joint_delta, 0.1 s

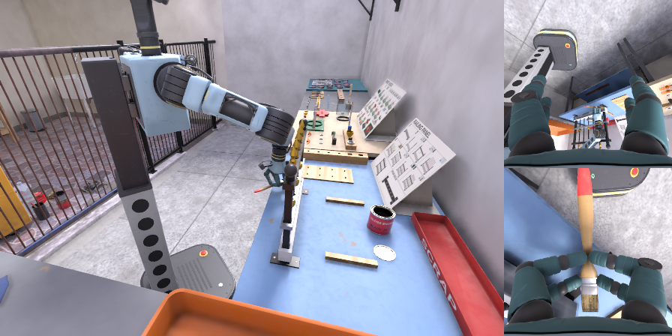R joints 63 37 -99 85 74 -67 -34, 431 -174 27, -11 1 -99, 6 100 0, 1, tips 19 -9 107, 19 9 108, -19 18 108, -19 -16 108. L joints 53 107 -60 107 -59 81 1, 340 439 303, 1 -38 -93, 100 3 0, 112, tips 18 66 131, 19 -66 131, -19 -66 131, -19 66 131. Torso joints 755. Base. Camera -113 -924 618, 44 77 -47, 86 -51 -3

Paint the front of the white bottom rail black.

R500501500502498501501499t500508495i500484481m500481486r500517486 L500500500499500500500500t500500500i500500500m500500500r500500500 B500500500
